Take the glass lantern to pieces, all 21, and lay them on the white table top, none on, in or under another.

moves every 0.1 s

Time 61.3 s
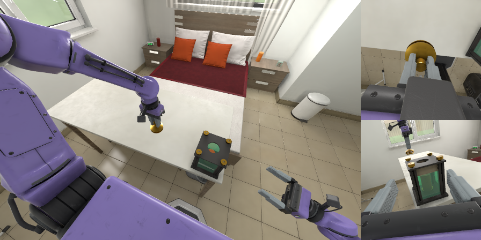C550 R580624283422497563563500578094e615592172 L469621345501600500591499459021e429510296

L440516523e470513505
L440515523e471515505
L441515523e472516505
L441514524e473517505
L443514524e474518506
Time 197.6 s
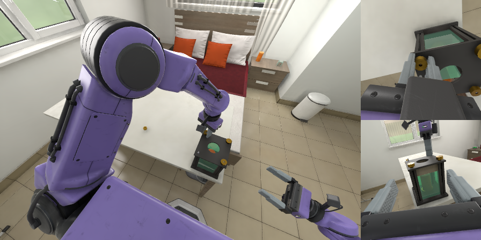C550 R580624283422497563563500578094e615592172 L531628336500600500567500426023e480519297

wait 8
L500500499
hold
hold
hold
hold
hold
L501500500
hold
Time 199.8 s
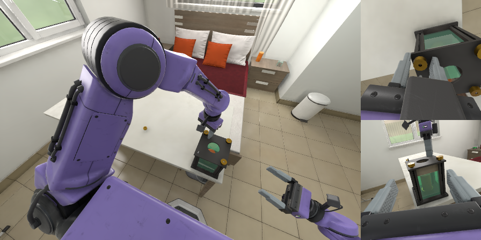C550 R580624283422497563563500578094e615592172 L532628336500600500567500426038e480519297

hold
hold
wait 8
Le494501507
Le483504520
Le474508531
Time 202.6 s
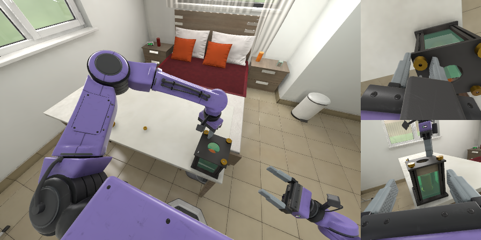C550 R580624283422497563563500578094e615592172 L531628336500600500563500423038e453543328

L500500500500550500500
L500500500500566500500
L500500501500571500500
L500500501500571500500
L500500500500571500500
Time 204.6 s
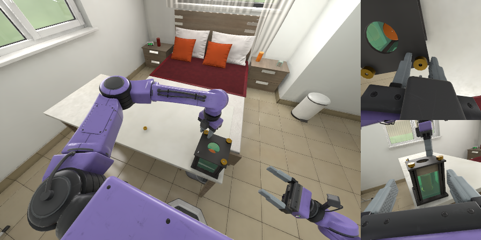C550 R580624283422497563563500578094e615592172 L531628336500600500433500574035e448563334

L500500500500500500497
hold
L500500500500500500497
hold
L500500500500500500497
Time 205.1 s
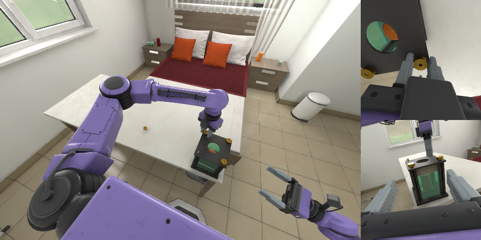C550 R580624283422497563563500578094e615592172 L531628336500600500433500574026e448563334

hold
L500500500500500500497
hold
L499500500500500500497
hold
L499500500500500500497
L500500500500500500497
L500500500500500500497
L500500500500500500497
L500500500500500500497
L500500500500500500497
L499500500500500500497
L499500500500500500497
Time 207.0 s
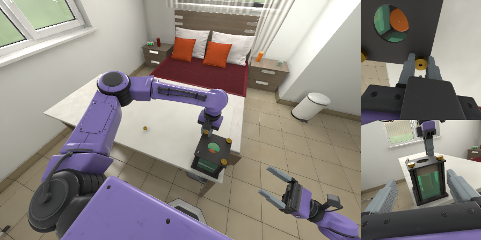C550 R580624283422496563563500578094e615592172 L531628336500600500407500536023e449558333

L500500499500433501500
L500500499500433501500
L500500499500433501500
L500500499500433500500
L500500499500434500500
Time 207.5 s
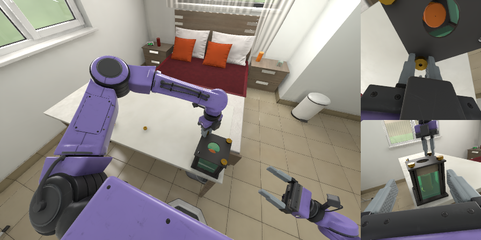C550 R580624283422497563563500578094e615592172 L532628336500600500423500437023e453545329

L500500499500434500500
L500499499500433501500
L500499499500433501500
L500499499500433500500
L500499499500434500500
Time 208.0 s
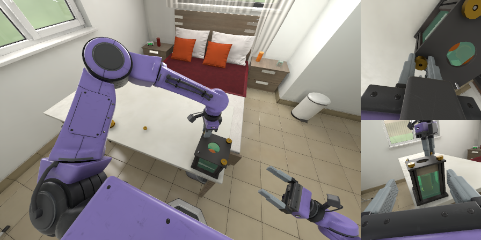C550 R580624283422497563563500578094e615592172 L532628336500600500516500401023e459533321

L501499500500439500500
L501499500500459500500
L501499500500480500500
hold
hold
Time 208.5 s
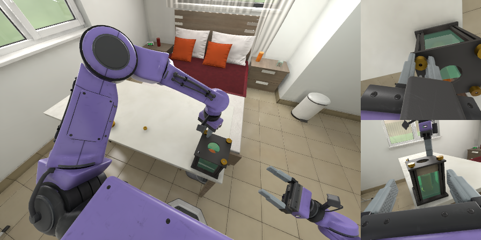C550 R580624283422497563563500578094e615592172 L532628336500600500567500426023e464527316

hold
L501499500500500500500
L501498499
hold
hold
hold
hold
hold
L501497500
hold
hold
L500500500
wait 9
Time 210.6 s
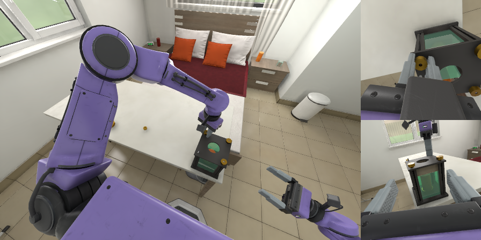C550 R580624283422497563563500578094e615592172 L531628336500600500567500426023e464527316

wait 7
L500500500500500500515
hold
hold
hold
hold
L500500500500507500500
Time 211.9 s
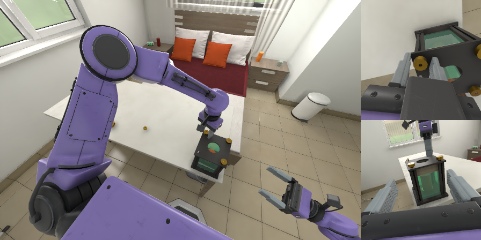C550 R580624283422497563563500578094e615592172 L531628336500600500567500426038e464527316

L500500500500530500500
L500500500500553500500
L499500500500567500500
L499500501500570500500
L499500501500571500500
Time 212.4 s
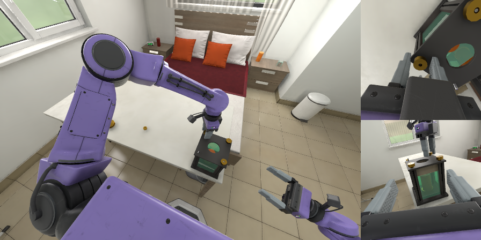C550 R580624283422497563563500578094e615592172 L531627336500600500499500400038e459533321

L500500501500571500500
L500500500500571500500
L500500500500571500500
L500500499500572500500
L500500500500572500500
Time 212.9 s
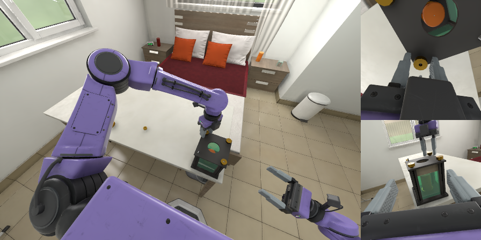C550 R580624283422497563563500578094e615592172 L531627336499600500409499458038e454542328

L500500500500571499500
L500500500500571499500
L500500500500571500500
L500500500500564500500
L500500500500542500500
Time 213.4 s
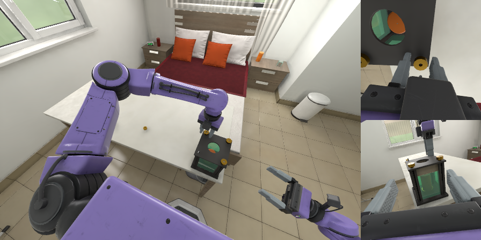C550 R580624283422497563563500578094e615592172 L532627336500600500421500562038e451551331

hold
hold
hold
hold
L500500500500500500497
L500500500500500500497
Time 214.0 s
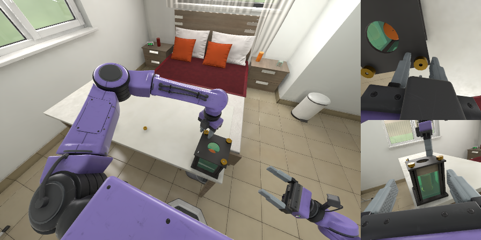C550 R580624283422497563563500578094e615592172 L531627336500600500433500574037e450552332

L500500500500500500497
L500500500500500500497
L500500500500500500497
L499500500500500500497
L499500500500500500497
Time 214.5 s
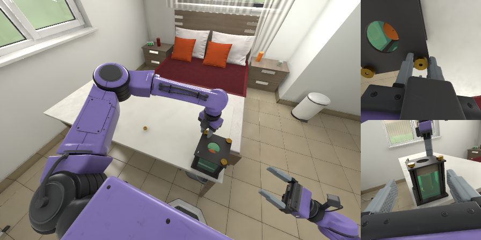C550 R580624283422497563563500578094e615592172 L531627336500600500433500574029e450552332

L500500500500500500497
L500500500500500500497
L500500500500500500497
L500500500500500500497
L500500500500500500497
hold
L500500500500500500497
L500500500500500500497
L500500500500500500497
L500500500500500500497
L500500500500500500497
L500500500500500500497
L500500500500500500497
L500500500500500500497
L500500500500500500497
L500500500500499500497
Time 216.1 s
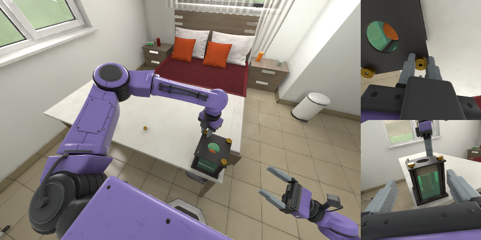C550 R580624283422497563563500578094e615592172 L531627336500600500433500574023e450552332

L500500499500483500497
L500500499500461500497
L500500499500443500497
L500500499500435500497
L500500499500433500500
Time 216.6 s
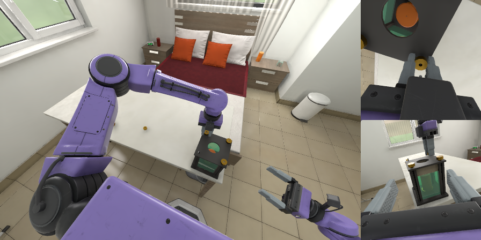C550 R580624283422497563563500578094e615592172 L532627336500600500403500523023e453545329

L500500499500433500500
L500500499500434500500
L500500499500434500500
L500500499500433501500
L500500499500433501500
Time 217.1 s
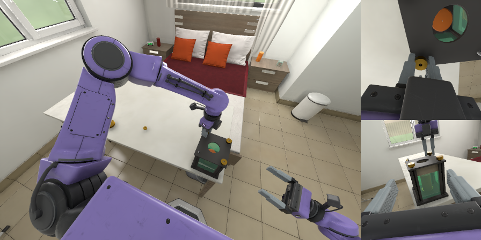C550 R580624283422497563563500578094e615592172 L532627336500600500439500421023e459533322

L500500499500433500500
L500500499500433500500
L500500499500433500500
L500499499500434500500
L500499499500434500500
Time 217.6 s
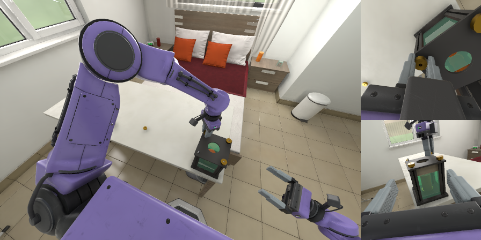C550 R580624283422497563563500578094e615592172 L532627336500600500539500408023e468523311

L500499500500450500500
L500499500500473500500
L500499500500491500500
hold
hold
hold
L500498500
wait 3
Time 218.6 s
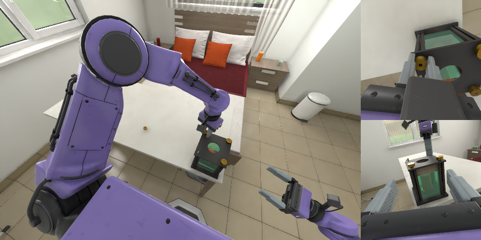C550 R580624283422497563563500578094e615592172 L531627336500600500568500426023e472521306

hold
hold
L500498500500500500515
hold
L500500500
hold
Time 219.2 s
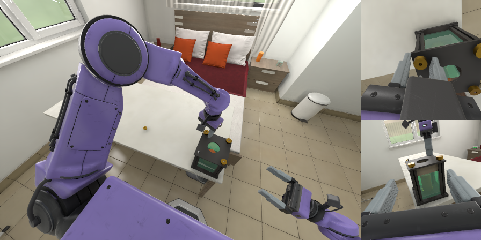C550 R580624283422496563563500578094e615592172 L532627336500600500568500426038e472521306

hold
hold
L500500500500500500497
L500500500500500500497
L500500500500500500497
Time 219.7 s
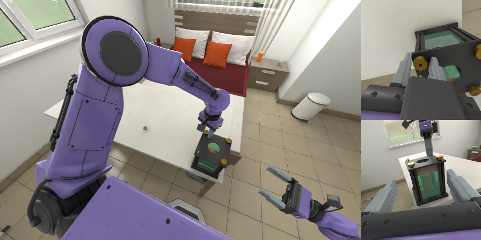C550 R580624283422496563563500578094e615592172 L532627336500600500568500426035e472521306

hold
L499500500500500500497
hold
L500500500500500500497
hold
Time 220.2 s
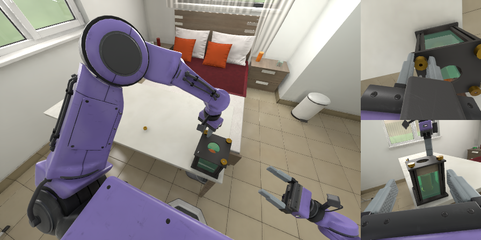C550 R580624283422497563563500578094e615592172 L532627336500600500568500426026e472521306

L500500500500500500497
hold
L499500500500500500497
hold
L500500500500500500497
L500500500500500500497
L500500500500500500497
L500500500500500500497
L500500500500500500497
L499500500500500500497
L499500500500500500497
L499500500500500500497
L499500500500500500497
L500500500500500500497
L500500500500494500497
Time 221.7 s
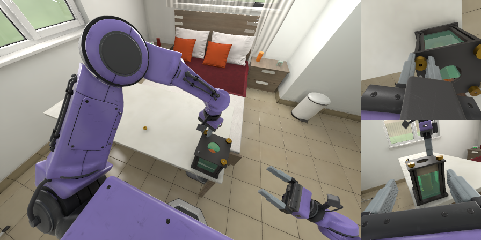C550 R580624283422496563563500578094e615592172 L532627336500600500567500426023e472521306

L500500500500486500497
L500500500500479500497
L500500500500476500500
L500500500500476500500
L500500499500476500497
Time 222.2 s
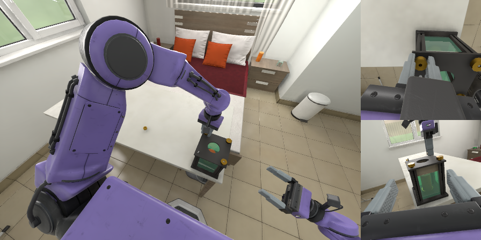C550 R580624283422497563563500578094e615592172 L532627336500600500584500446023e475520303

L500500499500475500497
L500500499500475500500
L500500499500475500497
L500500499500481500497
hold
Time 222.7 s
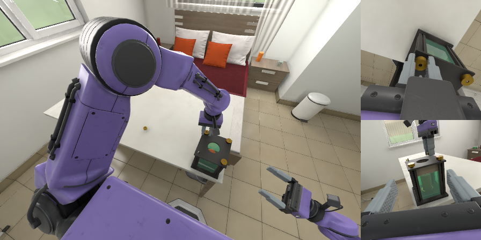C550 R580624283422497563563500578094e615592172 L532627336500600500598500481023e479519298

hold
hold
L500500500500500500515
L500500500500500500514
hold
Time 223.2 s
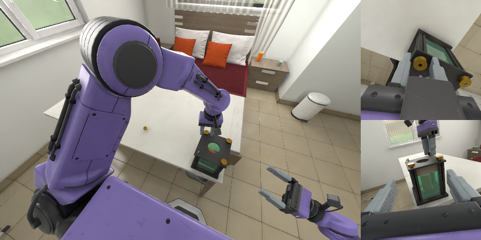C550 R580624283422497563563500578094e615592172 L532627336500600500599500487038e479519298

hold
hold
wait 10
Le494501507
Le483504520
Le474509531
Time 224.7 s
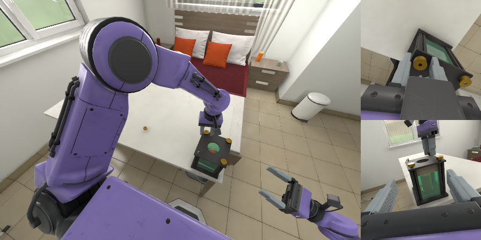C550 R580624283422496563563500578094e615592173 L531627336500600500599500487037e477519301

Le469514537
Le468519538
L500500500e468524537
Le469529536
Le471534534
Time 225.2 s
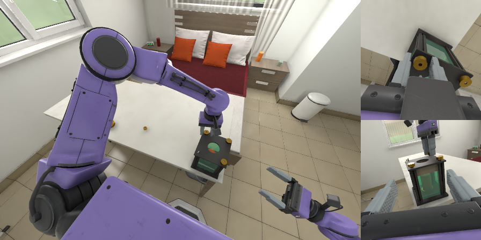C550 R580624283422497563563500578094e615592172 L531627336500600500599500487037e463528317

Le473537531
Le476541528
L500500501e481538522
L500500501
hold
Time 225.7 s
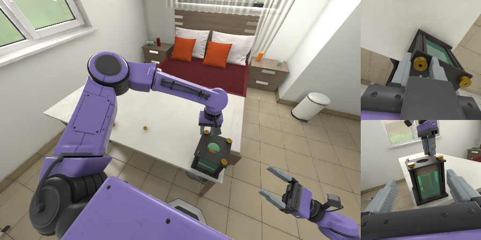C550 R580624283422497563563500578094e615592172 L531627336500600500599500487037e453544328

hold
hold
L500500499500516500500
L500500499500540500500
L499500499500560500500
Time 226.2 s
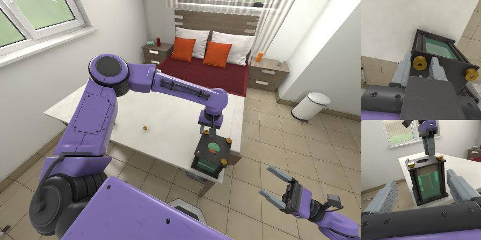C550 R580624283422496563563500578094e615592172 L532627336500600500591500459037e452545329

L499500500500569500500
L499500500500571500500
L500500500500571500500
L500500500500571500500
L500500500500571500500
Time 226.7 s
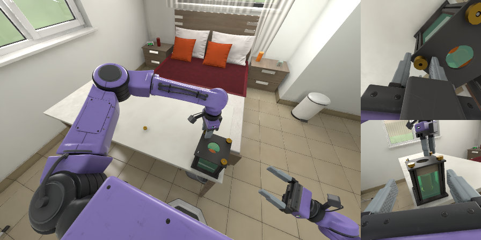C550 R580624283422497563563500578094e615592172 L532627336500600500504500400037e450552332

L500500500500572500500
L500500500500572500500
L500500500501572500500
L500500500501571500500
L499500500500571500500
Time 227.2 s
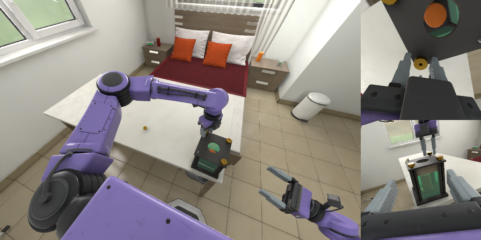C550 R580624283422497563563500578094e615592172 L532627336500600500412500453037e448559333

L499500500500571500500
L500500500500556500500
L500500500500532500500
hold
L500500499
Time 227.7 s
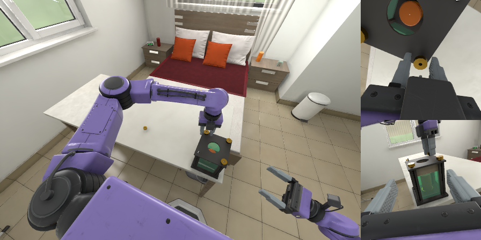C550 R580624283422497563563500578094e615592172 L531627336500600500401500513037e448564334

hold
hold
hold
L500500500500500500497
L500500500500500500497
L500500500500500500497
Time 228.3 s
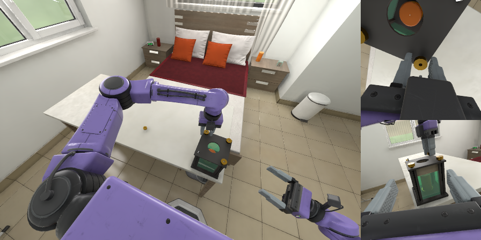C550 R580624283422497563563500578094e615592172 L531627336500600500401500513032e448563334

hold
L500500500500500500497
hold
L500500500500500500497
hold
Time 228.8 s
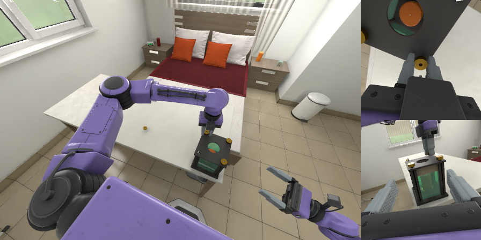C550 R580624283422497563563500578094e615592172 L531627336500600500401500513025e448563334

L500500500500500500497
hold
L500500500500500500497
hold
L500500500500500500497
L500500500500500500497
L500500500500500500497
L500500500500500500497
L500500500500500500497
L500500500500500500497
L500500500500500500497
L500500500500500500497
L500500500500500500497
L500500500500495500497
L500500500500474500497
L500500500500453500497
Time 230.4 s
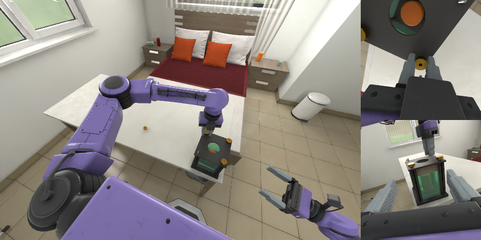C550 R580624283422497563563500578094e615592172 L532627336500600500400500503023e448562334

L500500500500439500497
L500500500500434500500
L500500500500433500500
L500500500500433500500
L500500500500433500500
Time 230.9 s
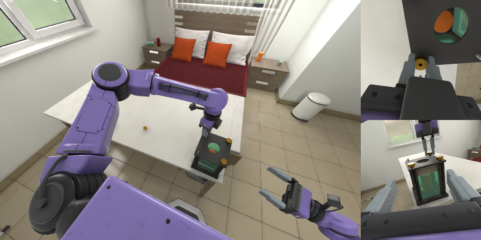C550 R580624283422496563563500578094e615592172 L532627336500600500444500417023e450550331

L500500500500434500500
L500500500500434501500
L500500500500433501500
L500500500500433500500
L500500500500433500500
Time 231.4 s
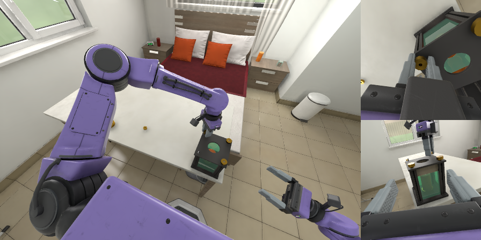C550 R580624283422497563563500578094e615592172 L532627336500600500534500406023e456537325

L500500500500434500500
L500500500500434500500
L500499500500439500500
L500499500500459500500
L500499500500480500500
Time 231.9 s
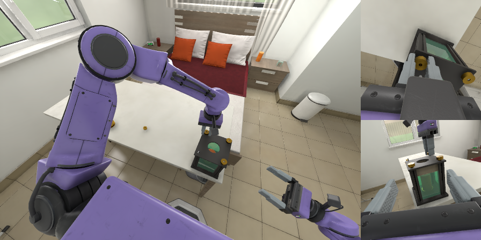C550 R580624283422496563563500578094e615592172 L531627336500600500598500482023e463527316

hold
hold
hold
L500498499
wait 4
L500497499
hold
hold
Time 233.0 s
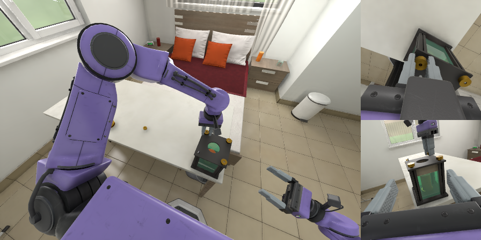C550 R580624283422497563563500578094e615592172 L531627336500600500599500487023e464526315

L500499499
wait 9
L500500499
hold
hold
hold
hold
hold
hold
L500500500500500500514
hold
hold
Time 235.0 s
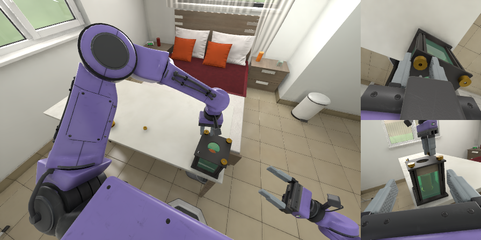C550 R580624283422497563563500578094e615592172 L532627336500600500599500487037e464526315

hold
hold
L499500500500513500500
L500500500500537500500
L500500499500558500500
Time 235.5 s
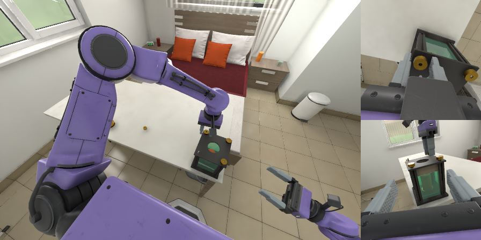C550 R580624283422496563563500578094e615592172 L531627336500600500592500461037e463527317

L500500500500569500500
L499500501500571500500
L499500501500571500500
L500500500500571500500
L500500500500571500500
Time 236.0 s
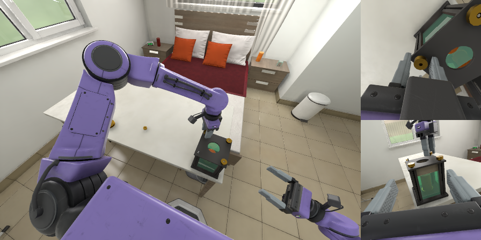C550 R580624283422497563563500578094e615592172 L531627336500600500517500402037e456536324

L500500500500572500500
L500500500500572500500
L500500499500572500500
L500500499500571500500
L500500500500571500500
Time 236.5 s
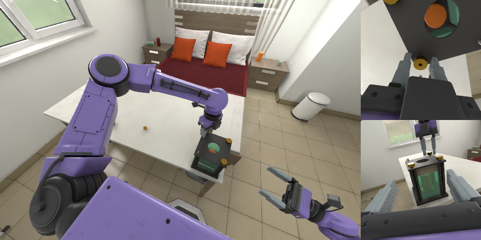C550 R580624283422497563563500578094e615592172 L532627336500600500413500451037e452545329

L499500500500571500500
L499500500500558499500
L500500500500534499500
hold
L501500500500503500500
